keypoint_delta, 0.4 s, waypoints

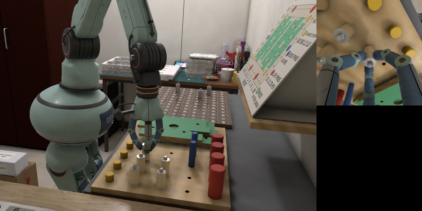R -21 369 726, 0 100 0, -13 0 99, 15, tips 0 -15 146, 14 8 146, -13 7 146. Base. Camera 1311, 1 32 95, 100 -3 0

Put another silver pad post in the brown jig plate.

R502473509501501491499501507t500528482i466480472m533481471
